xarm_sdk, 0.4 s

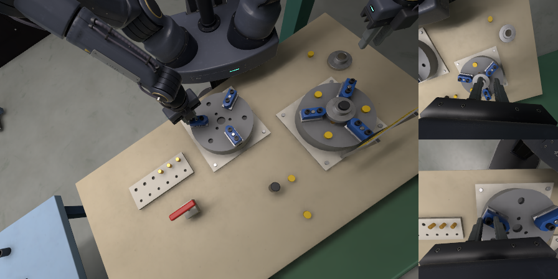R 333 -128 131, 0 0 -100, -49 87 0, 24. L 303 398 292, 0 -1 -100, 0 100 -1, 24. Base. Camera 638 22 763, -31 -14 -94, 13 97 -19
right.set_servo_cartesian([333.0, -127.9, 130.9, 179.8, 0.0, -150.8])
right.set_gripper_position(186)
left.set_servo_cartesian([302.7, 398.1, 292.0, -179.7, 0.0, 179.8])
left.set_gripper_position(189)
base.move(0.0, 0.0, 0.0)

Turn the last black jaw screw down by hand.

right.set_servo_cartesian([332.9, -128.5, 130.9, 179.7, 0.3, -94.1])
left.set_servo_cartesian([302.7, 398.0, 292.0, -179.7, 0.0, 179.8])
base.move(0.0, 0.1, 0.0)
